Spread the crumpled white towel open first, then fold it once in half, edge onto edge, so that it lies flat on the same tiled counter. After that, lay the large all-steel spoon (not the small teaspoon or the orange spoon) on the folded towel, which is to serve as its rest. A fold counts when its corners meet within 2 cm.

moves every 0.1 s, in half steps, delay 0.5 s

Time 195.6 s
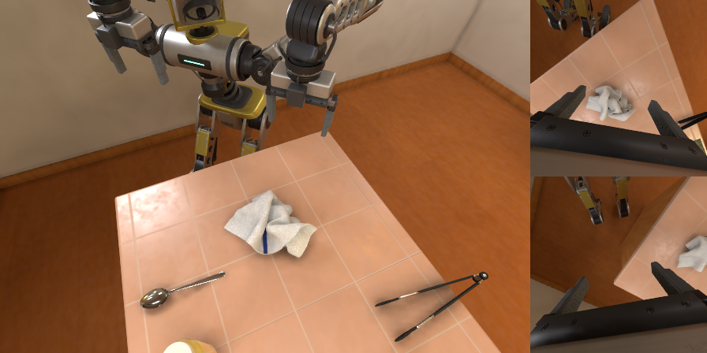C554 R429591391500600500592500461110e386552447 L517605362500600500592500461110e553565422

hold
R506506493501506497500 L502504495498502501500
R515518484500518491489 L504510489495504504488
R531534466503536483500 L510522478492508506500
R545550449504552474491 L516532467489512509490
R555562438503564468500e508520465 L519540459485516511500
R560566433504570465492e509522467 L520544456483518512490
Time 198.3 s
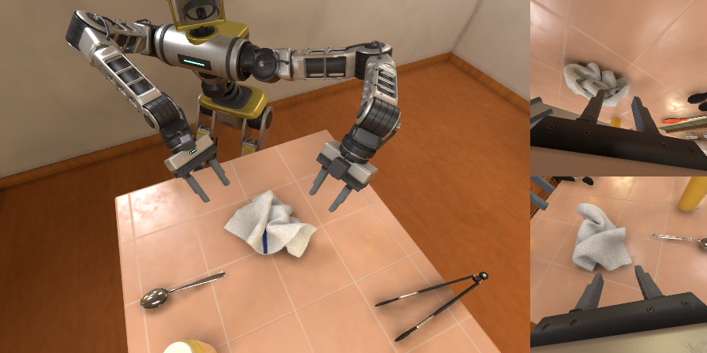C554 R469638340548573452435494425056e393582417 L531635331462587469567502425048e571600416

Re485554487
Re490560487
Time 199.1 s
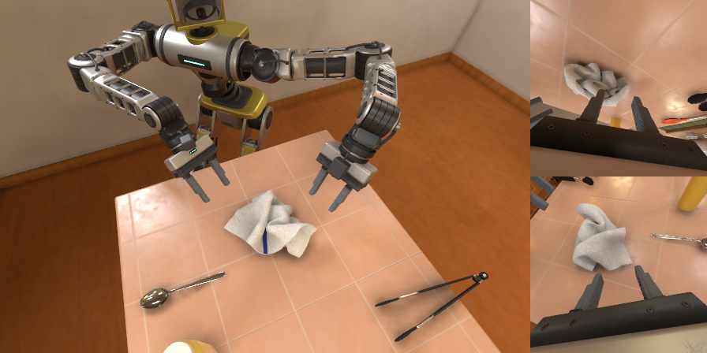C554 R469639340548573451433494426051e386604410 L531635330462587468566502425039e571601416

R503504497499504498500 L501502497
hold
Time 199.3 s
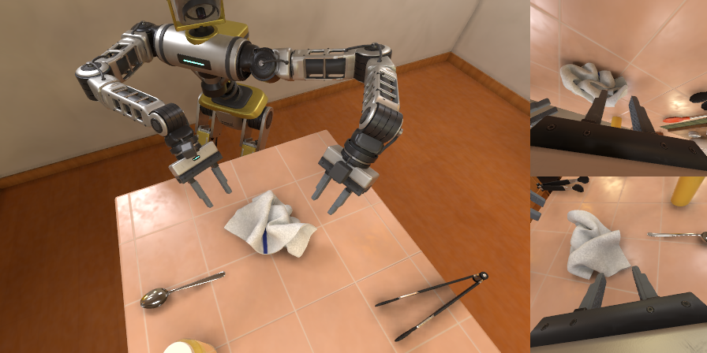C554 R473644334545569443420502440047e391608409 L532638327457584467563501422039e571602415

hold
R501506493 L493510494
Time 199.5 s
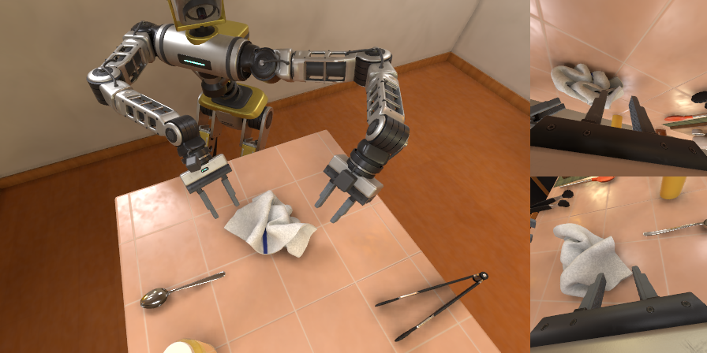C554 R475647330542567439414508450047e396610408 L533640325454582466560500420039e571604414

R503514488 L483522486500500500494
R506528484 L473534479
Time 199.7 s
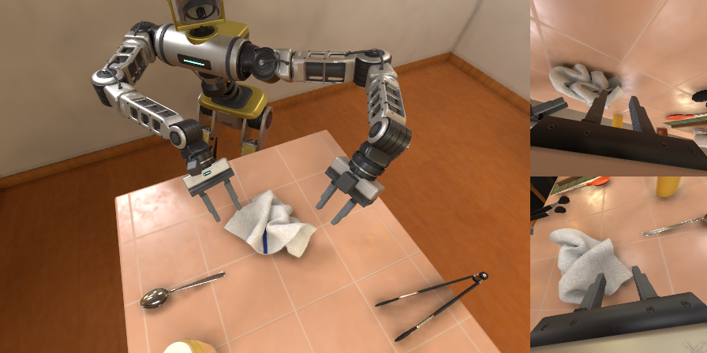C554 R476648330541567438413509452047e396610408 L534640325454582466560500420039e571604414

R507536481 L471540474
R505534487 L475538478
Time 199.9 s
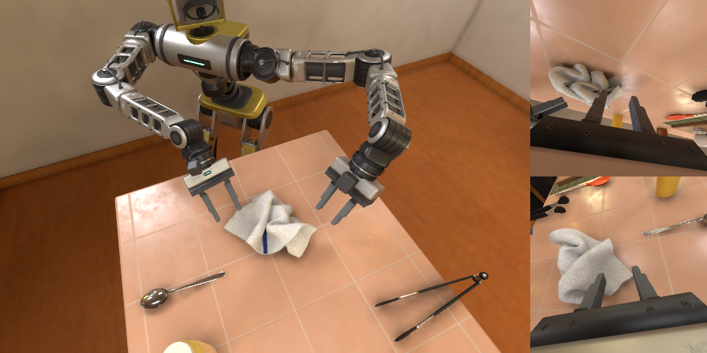C554 R476648330541567438413509452047e396610408 L533640325454582466560500420039e571604414

R501530493 L480532485
R499518498 L488520492
